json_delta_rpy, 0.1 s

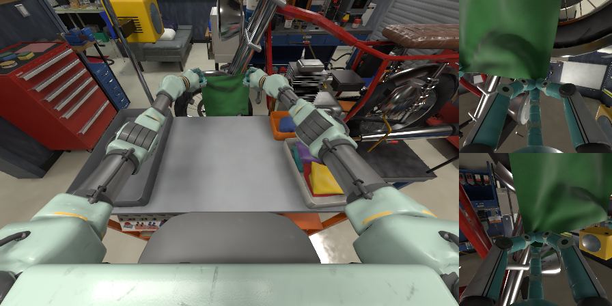R 883 -93 1112, 88 39 -28, -17 80 57, 0, tips 0 -7 146, 7 2 146, -9 6 147. L 879 140 1112, 89 -36 -28, 15 81 -57, 0, tips 0 9 146, 6 -4 145, -7 -6 146. Base. Head 0 52. Camera 104 0 1492, 61 0 -79, 0 -100 0

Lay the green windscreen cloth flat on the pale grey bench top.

{"right": {"position": {"x": -4.9, "y": -0.5, "z": -13.6}, "rotation": {"roll": 0.0, "pitch": 1.2, "yaw": 0.0}}, "left": {"position": {"x": -5.2, "y": 0.8, "z": -13.5}, "rotation": {"roll": 0.0, "pitch": 1.3, "yaw": 0.0}}}
